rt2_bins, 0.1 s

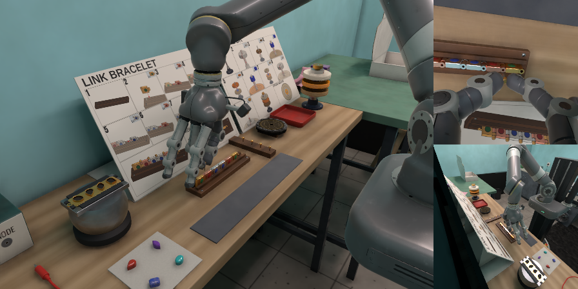R 504 103 78, -1 10 -99, -9 99 10, 2, tips 0 -15 175, 30 95 176, 0 11 178, -30 94 176. Camera 78 600 473, 54 -69 -48, -79 -61 0

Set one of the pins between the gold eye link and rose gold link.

0 128 128 127 128 128 128 255 128 128 128 128 130 126 128 128 128 128 130 126
